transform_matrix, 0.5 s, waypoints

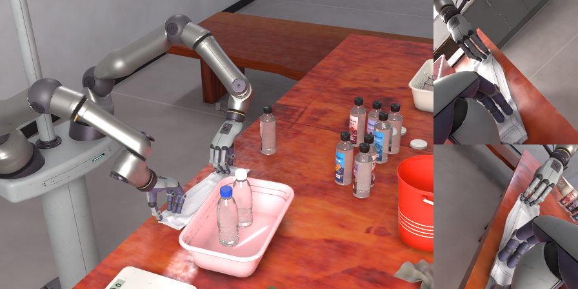R 553 -5 17, 7 2 -100, -6 100 1, 34, tips 17 24 136, 25 75 137, 6 75 138, -14 74 134. L 525 294 17, 9 0 -100, -12 99 -1, 41, tips 17 -20 137, 25 -79 137, 6 -76 138, -14 -77 134. Camera 1712 -996 1096, -60 63 -49, 75 66 -6
right matrix: -0.995 -0.065 0.071 0.553 -0.064 0.998 0.016 -0.005 -0.072 0.012 -0.997 0.017; gripper: 0.034; thumb: 0.017 0.024 0.136; index: 0.025 0.075 0.137; middle: 0.006 0.075 0.138; ring: -0.014 0.074 0.134
left matrix: -0.989 -0.115 0.092 0.525 -0.116 0.993 -0.002 0.294 -0.091 -0.013 -0.996 0.017; gripper: 0.041; thumb: 0.017 -0.020 0.137; index: 0.025 -0.079 0.137; middle: 0.006 -0.076 0.138; ring: -0.014 -0.077 0.134

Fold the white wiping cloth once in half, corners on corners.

right matrix: -0.996 -0.066 0.062 0.552 -0.065 0.998 0.027 -0.005 -0.063 0.022 -0.998 0.012; gripper: 0.000; thumb: 0.019 0.053 0.130; index: 0.023 0.062 0.135; middle: 0.005 0.067 0.136; ring: -0.014 0.069 0.134
left matrix: -0.990 -0.113 0.088 0.524 -0.114 0.994 0.001 0.294 -0.088 -0.009 -0.996 0.012; gripper: 0.036; thumb: 0.017 -0.026 0.137; index: 0.025 -0.077 0.138; middle: 0.005 -0.077 0.138; ring: -0.015 -0.078 0.134
